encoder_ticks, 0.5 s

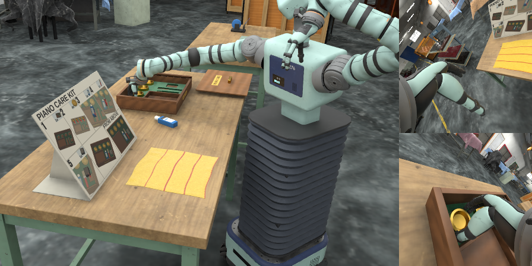R joints 48 66 -34 79 81 -124 155, 537 -529 33, 11 -1 -99, -12 -99 0, 61, tips 12 2 105, 18 76 105, 3 76 105. L joints 153 95 -95 122 -118 119 -151, 379 268 403, 1 -1 -100, -97 -26 -1, 81, tips 13 10 103, 18 -89 104, 3 -90 105. Torso joints 220. Base. Camera 1252 1041 725, -51 -73 -45, -83 56 4
2593,2803,1664,2950,2969,632,3810,61,12,2,105,18,76,105,3,76,105,3791,3133,966,3436,710,3400,330,81,13,10,103,18,-89,104,3,-90,105,220,0,0,2048

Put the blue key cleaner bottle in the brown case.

2625,2833,1677,2976,3045,552,3842,61,12,3,105,17,76,105,3,76,105,3791,3133,966,3436,710,3401,330,81,13,10,103,18,-89,104,3,-90,105,220,0,0,2048
